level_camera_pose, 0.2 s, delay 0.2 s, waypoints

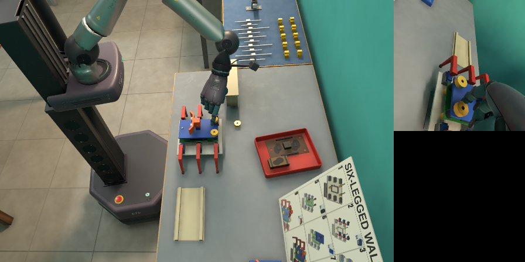R -27 856 689, -9 100 4, -37 0 -93, 57, tips 15 -1 125, 15 100 125, 7 43 74, -10 40 66, -21 40 59. Base. Camera 972, -9 81 58, 99 12 0
R493714422491600504463500407057t500500500i500500500m500500500r500500500l500500500 B500500500

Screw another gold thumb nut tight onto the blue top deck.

R493714423491599504462500407042i499487501 B500501500
